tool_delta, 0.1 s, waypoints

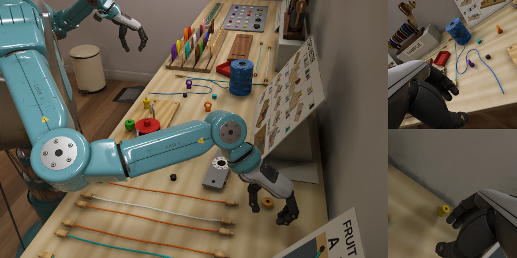R 152 546 447, -1 100 0, 91 0 -42, 37, tips 15 21 124, 21 72 125, 4 73 125. L -236 480 1187, 0 100 0, -98 0 -19, 32, tips 15 -23 124, 22 -70 125, 4 -71 125. Base. Camera 643, -1 59 81, 100 1 0

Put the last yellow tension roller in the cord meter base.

R505543512499500498501t500500500i500501500m500500500 L501500500499500499499t500500500i500500500m500500500 B500501500
